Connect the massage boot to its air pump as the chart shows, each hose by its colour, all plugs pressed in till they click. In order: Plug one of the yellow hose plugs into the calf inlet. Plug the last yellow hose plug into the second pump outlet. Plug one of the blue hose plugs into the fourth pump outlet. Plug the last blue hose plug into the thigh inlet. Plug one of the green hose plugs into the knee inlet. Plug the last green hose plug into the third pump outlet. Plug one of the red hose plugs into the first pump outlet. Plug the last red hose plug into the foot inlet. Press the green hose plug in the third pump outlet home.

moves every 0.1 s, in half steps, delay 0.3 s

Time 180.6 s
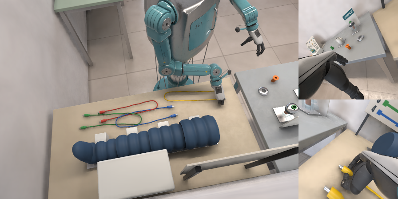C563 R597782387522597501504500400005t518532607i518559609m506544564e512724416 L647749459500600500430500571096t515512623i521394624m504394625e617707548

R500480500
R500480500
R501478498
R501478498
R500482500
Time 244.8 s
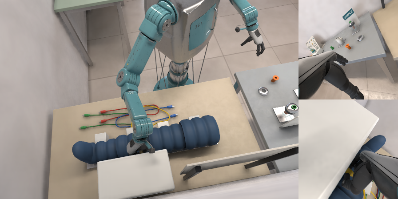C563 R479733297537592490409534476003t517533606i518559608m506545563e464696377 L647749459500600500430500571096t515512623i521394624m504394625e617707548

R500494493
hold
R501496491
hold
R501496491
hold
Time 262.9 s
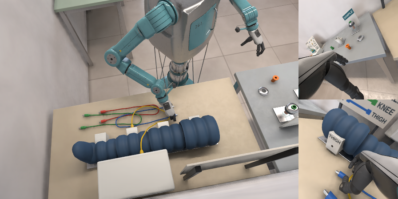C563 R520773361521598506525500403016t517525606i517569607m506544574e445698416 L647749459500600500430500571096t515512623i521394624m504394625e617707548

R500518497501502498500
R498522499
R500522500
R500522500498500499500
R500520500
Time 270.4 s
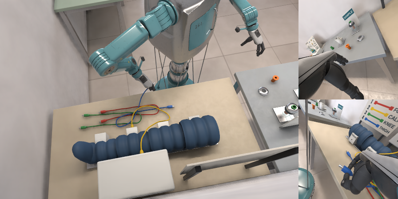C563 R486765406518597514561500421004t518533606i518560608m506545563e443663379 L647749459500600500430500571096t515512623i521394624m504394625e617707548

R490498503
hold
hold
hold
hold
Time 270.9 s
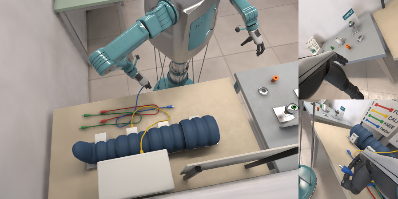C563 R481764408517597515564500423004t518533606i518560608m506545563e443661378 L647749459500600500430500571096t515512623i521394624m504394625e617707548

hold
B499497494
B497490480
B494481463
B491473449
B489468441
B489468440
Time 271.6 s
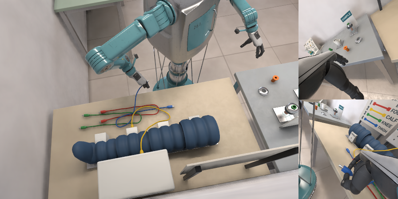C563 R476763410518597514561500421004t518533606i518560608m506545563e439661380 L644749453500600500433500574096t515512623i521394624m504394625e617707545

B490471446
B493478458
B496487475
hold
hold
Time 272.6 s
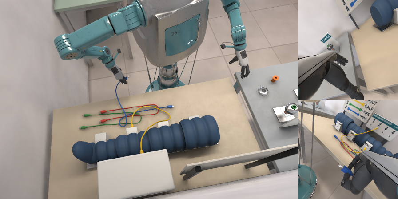C563 R445763419521597509540500408004t518533606i518560608m506545563e400661401 L619749422500600500452500588096t515512623i521394624m504394625e614707516

R501498496
R499494487500502500500
R500490473500504500500
R499484463500506500500
R501480454500506500500
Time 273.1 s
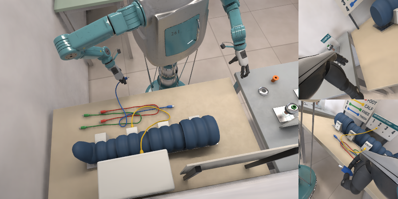C563 R445763419521597509540500408004t518533606i518560608m506545563e400661400 L618749421500600500453500588096t515512623i521394624m504394625e614707516

R501478450500506500500
R501476447500506500500
R499476446500508500500
R501478447497508500500
R501480447497508500500e518466474
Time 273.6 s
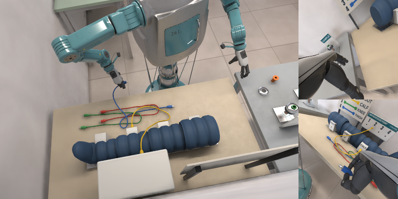C563 R445758407521597508535500406004t518533606i518560608m506545563e403655392 L618749421500600500453500588096t515512623i521394624m504394625e614707516

R499478446500508500500
R499476446500508500500
R501476447500510500500
R500476448502512501500e521458481
R497472452503514500500e513452495
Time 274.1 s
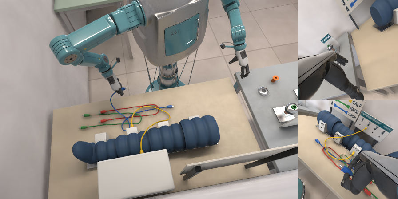C563 R444752393522597507528500404004t518533606i518560608m506545563e409646383 L618749421500600500453500588096t515512623i521394624m504394625e614706516

R495470455503516500500e497446518
R494466457503518500500e484444540
R493464458504518501500e483444549
R491464457504520501500e490448542
R491466454504522501500e497454532
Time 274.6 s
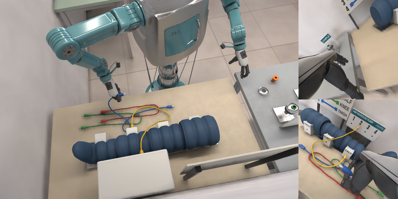C563 R444745380522597506516502401004t518533606i518560608m506545563e413634380 L618749421500600500453500588096t515512623i521394624m504394625e614707516

R491464454506522499500e503456527
R489462453506522499500e504458525
R489462453504522501500e505460523
R491464454504522501500
R491468457506522499500e512470511
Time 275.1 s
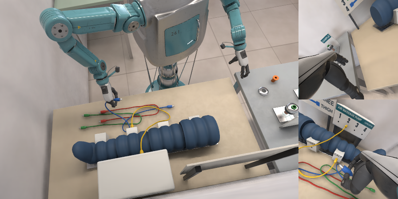C563 R441735368524597507497508400004t518533606i518560608m506545563e411620391 L618749421500600500453500588096t515512623i521394624m504394625e614707516

R491472457506522499500e510476510
R492476460504522501500e512482504
R493482465504522501500
R496488470504524498500e510492493
R498494472505524496500
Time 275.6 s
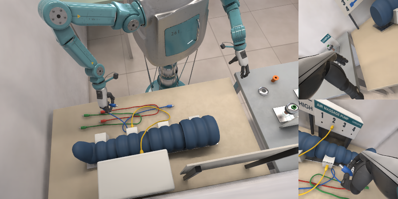C563 R439727356526596507476513404004t518533606i518560608m506545563e413611395 L618749421500600500453500588096t515512623i521394624m504394625e614707516

R498498474502524497500e503504490
R500502476502524497500e500508490
R501502474502524497500e501510488
R500504476504524498500e502510487
R500502476504524498500
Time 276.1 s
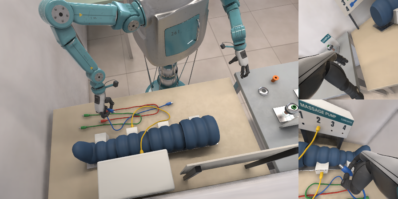C563 R438725348529596504456517412004t518533606i518560608m506545563e416609392 L618749421500600500453500588096t515512623i521394624m504394625e614707516

R500502476502524497500e500512490
R502504477502524497500e495516494
R501504478504524498500e492520494
R501504478504526498500
R502504477502526497500e495518489
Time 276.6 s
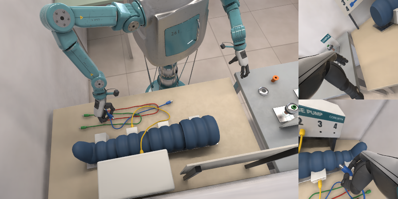C563 R438725342532595501440521423004t518533606i518560608m506545563e416612389 L618749421500600500453500588096t515512623i521394624m504394625e614707516

R502506477502524497500
R499502477504524498500
R501502478504524498500
R501502478502524497500
R502504477502524497500
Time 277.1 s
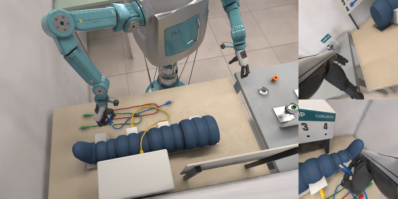C563 R438726336534594496425525439004t518533606i518560608m506545563e415616387 L618749421500600500453500588096t515512623i521394624m504394625e614707516

R502504477502524497500
R502504472502522497500
R501506467502520497500e506520482
R505508462502518497500
R507510456501516498500
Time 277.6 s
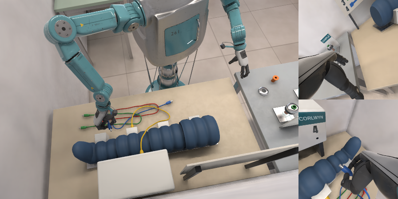C563 R439727329536593490413529460004t518533606i518560608m506545563e416620383 L618749421500600500453500588096t515512623i521394624m504394625e614707516

R507510451501514498500
R507510449501512498500
R509510445500512497500
R510512444500512497500
R510510448500510497500
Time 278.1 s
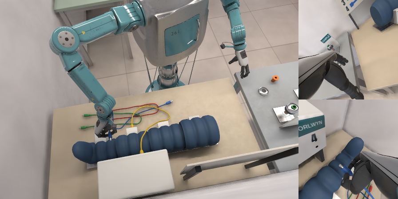C563 R440730318536592487409532475004t518533606i518560608m506545563e417629378 L618749421500600500453500588096t515512623i521394624m504394625e614707516

R510508455500508497500e544500465
R508504469
R504502481500502500500
R501502491500502500500
hold
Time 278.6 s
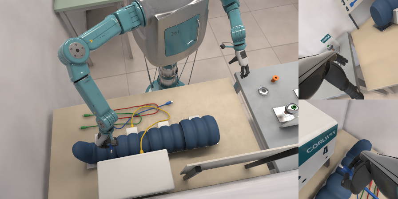C563 R442732304537592484408534483004t518533606i518560608m506545563e425633369 L618749421500600500453500588096t515512623i521394624m504394625e614707516

hold
hold
R498500499
R498500496
R500500493
R503498490
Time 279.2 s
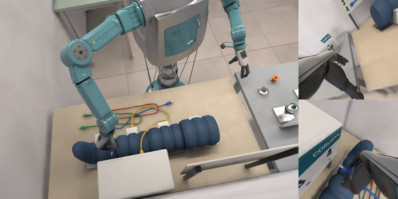C563 R443733303537592483407534484004t518533606i518560608m506545563e428634366 L618749421500600500453500588096t515512623i521394624m504394625e614707516

R503498485502498501500
R504498483
R503500485503498500500
R503500490
R500500493
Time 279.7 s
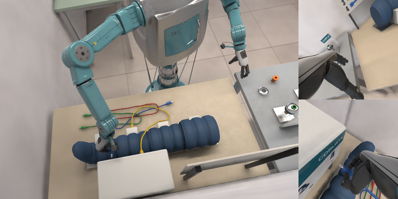C563 R443732300536592484407534484004t518533606i518560608m506545563e429634365 L618749421500600500453500588096t515512623i521394624m504394625e614707516

R502500494
hold
hold
hold
R498500499
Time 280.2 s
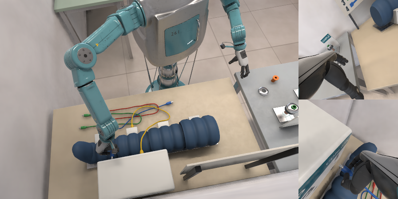C563 R444732297537592486408534483004t518533606i518560608m506545563e431635364 L618749421500600500453500588096t515512623i521394624m504394625e614707516

R501500496
R501500491
R501500491
R499502492
R500502490
R501500491
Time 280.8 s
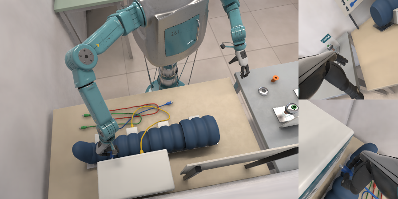C563 R444732296537592486408534483004t518533606i518560608m506545563e432636363 L618749421500600500453500588096t515512623i521394624m504394625e614707516

R502498494
R501498496
R501500496
hold
R502500497
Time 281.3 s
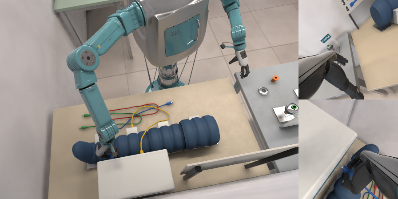C563 R444733294537592486408534483004t518533606i518560608m506545563e433637362 L618749421500600500453500588096t515512623i521394624m504394625e614707516

R502498494
hold
R500500500
hold
R501500498
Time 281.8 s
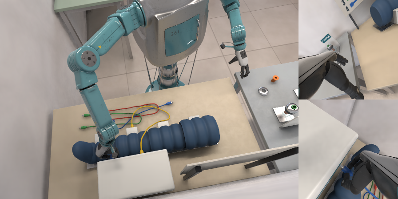C563 R444733294537592486408534484004t518533606i518560608m506545563e434637362 L618749422500600500453500588096t515512623i521394624m504394625e614707516

hold
hold
hold
hold
R502498501
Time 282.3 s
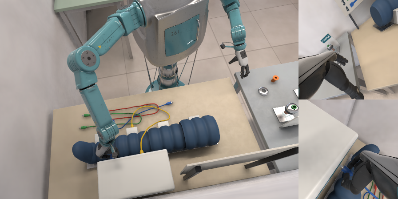C563 R444733294537592485408534483004t518533606i518560608m506545563e434637362 L618749421500600500453500588096t515512623i521394624m504394625e614707516

R503498502
hold
R502502501
hold
R501502498
R501500496
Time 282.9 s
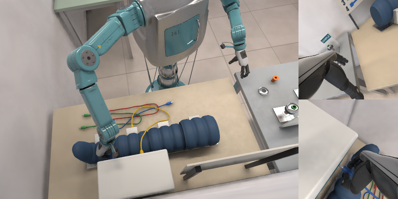C563 R444732294537592485408534483004t518533606i518560608m506545563e434637362 L618749421500600500453500588096t515512623i521394624m504394625e614707516

hold
R501498496
hold
R501500496
R502502494
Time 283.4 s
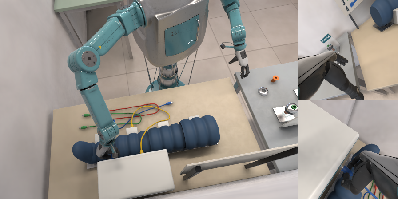C563 R445733294537592486408534484004t519533606i518560608m506545563e434637362 L618749421500600500453500588096t515512623i521394624m504394625e614707516

hold
R502500494
R502498494
R500500500
hold
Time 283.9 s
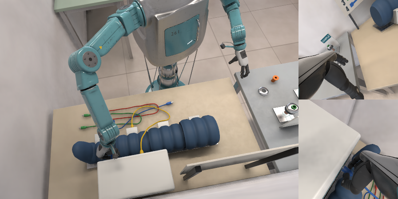C563 R445733293537592486408534484004t518533606i518560608m506545563e435638361 L618749421500600500453500588096t515512623i521394624m504394625e614707516

hold
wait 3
R501498498t500510496i502488494
Rt501515492i504483490
R501498496500502500500t501516492
R502498494500504500500
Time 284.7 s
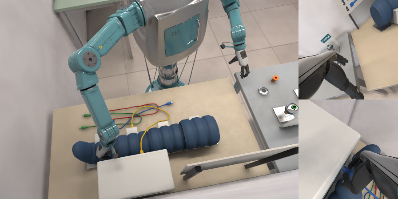C563 R445733293537592485408534483004t518533606i518560608m506545563e435637361 L618749421500600500453500588096t515512623i521394624m504394625e614707516

R503500492500504500500i504483490
R504500491500504500500
R503498492500504500500
R503498492
R504498491
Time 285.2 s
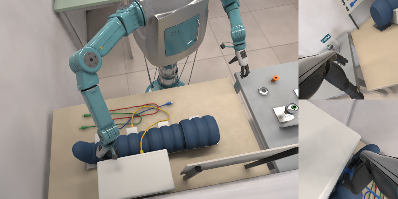C563 R445733292536592485407534486004t517533606i518559608m506545563e436638361 L618749422500600500453500588096t515512623i521394624m504394625e614707516

R503500490
hold
R505498489
R506498487
hold
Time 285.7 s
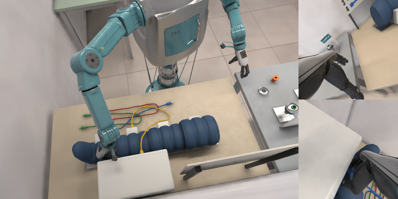C563 R444733292536592484407534488004t516533606i518559608m506545563e437638360 L618749422500600500453500588096t515512623i521394624m504394625e614707516

hold
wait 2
Rt505516492
hold
hold
Rt505518490i504481488
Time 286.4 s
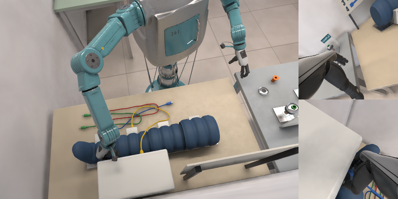C563 R444733291536592484407534488003t516534606i518559608m506545563e437639360 L618749422500600500453500588096t515512623i521394624m504394625e614707516

R506500487500500500500t505519489i505480487
R506500485
R506498485500502500500
R506498485t505519490
R507498483498502499500
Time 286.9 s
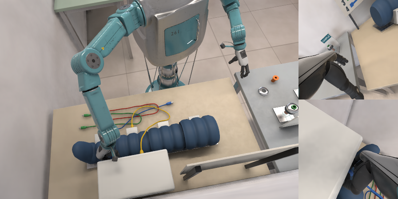C563 R445733291536592484407534488003t516534605i518559608m506545563e437639360 L618749422500600500453500588096t515512623i521394624m504394625e614707516

R505498486
R506498485
hold
R506498482
R507498480e519500491
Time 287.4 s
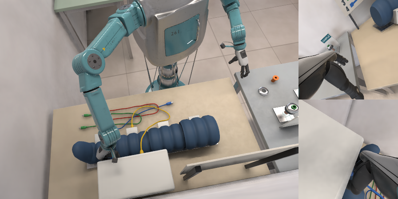C563 R445732290535592483407534490003t516534605i518559608m506545563e438639359 L618749422500600500453500588096t515512623i521394624m504394625e614707516

R507500480t504519489
R507500480
hold
hold
hold
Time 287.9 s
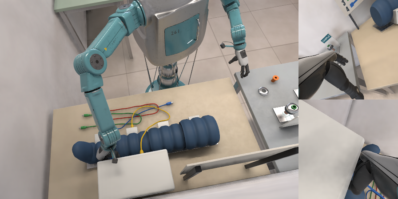C563 R445732290535592483406534490003t514534605i518559608m506545563e440639359 L618749422500600500453500588096t515512623i521394624m504394625e614707516

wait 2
R505500489
R503500495
R503500500
R502500504e502490501
R501500506
R501500506
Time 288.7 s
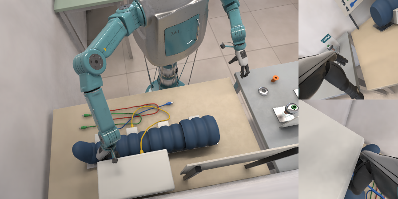C563 R445732290535592483407534490003t515534605i518560608m506545563e440638359 L618749422500600500453500588096t515512623i521394624m504394625e614707516

hold
R499500504
hold
hold
hold
Rt501510495i502489494
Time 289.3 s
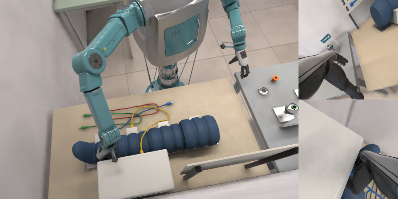C563 R445732290536592483407534489003t516534605i518559608m506545563e440637359 L618749421500600500453500588096t515512623i521394624m504394625e614707516

Rt499500500i500499500
Rt500499500i500501500
R499502504t500498500
Rt500497500i500501499
Rt500497501i500501499
Rt500492500i499508499m500499504
Rt500493500i499508499m500498507
Rt500496500i499505500m500498508
Ri500501500m500500506
